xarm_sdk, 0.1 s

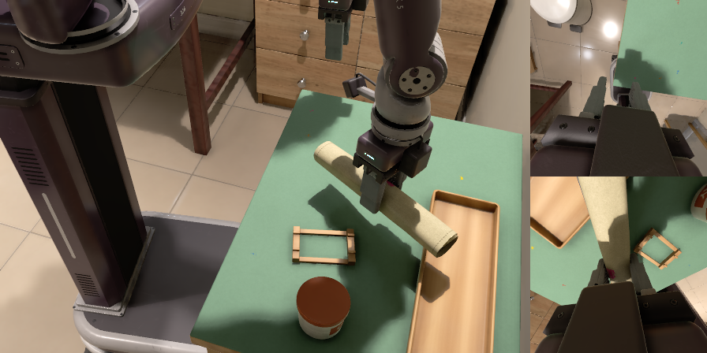R 431 -170 80, 0 0 -100, -63 -78 0, 36. L 346 133 116, 5 -1 -100, -17 -99 0, 40. Base. Camera 348 -676 651, -11 66 -74, 99 16 0
right.set_servo_cartesian([431.3, -169.9, 79.9, 179.8, 0.0, -39.1])
right.set_gripper_position(329)
left.set_servo_cartesian([345.9, 133.2, 116.0, 179.8, -3.0, -9.7])
left.set_gripper_position(359)
base.move(0.0, 0.0, 0.0)

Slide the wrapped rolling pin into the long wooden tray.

right.set_servo_cartesian([443.6, -178.3, 81.0, 180.1, -0.2, -47.6])
right.set_gripper_position(302)
left.set_servo_cartesian([345.8, 133.3, 115.9, 179.8, -3.0, -9.7])
